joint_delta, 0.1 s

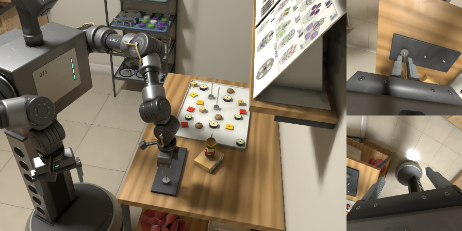R joints 131 47 -119 133 -74 21 -153, 402 -310 224, 0 0 -100, -57 -82 0, 110. L joints 108 -11 -136 67 -48 34 -166, 597 8 91, 0 0 -100, -32 95 0, 14. Torso joints 780. Base. Camera 1005 -741 1053, -35 69 -63, 88 48 3

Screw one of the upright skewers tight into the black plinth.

R500499500499500500500500 L481510544482443479665528 B500500500
